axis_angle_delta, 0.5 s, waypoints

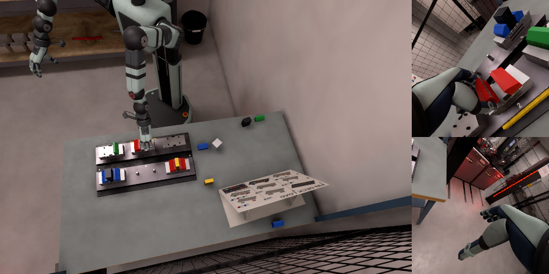R 539 -159 1178, 0 0 -100, 100 0 0, 81, tips 13 -10 103, 18 89 104, 3 90 105, -11 90 102. L 513 374 995, 0 0 -100, -70 -71 0, 50, tips 13 -9 105, 17 -71 105, 3 -72 105, -11 -64 102. Base. Camera 788 819 2129, -38 -17 -91, -56 82 8

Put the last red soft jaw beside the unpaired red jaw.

right position: 0.0 0.0 0.0; rotation: 0.99 -0.15 0.01 0.1
left position: 0.0 0.0 -1.6; rotation: 0.50 0.15 -0.86 1.5; gripper: 3.5; thumb: 0.0 -2.6 -0.5; index: 0.0 1.6 -0.2; middle: 0.0 1.0 -0.2; ring: 0.0 -0.1 0.0
base: 0.0 0.0 0.0
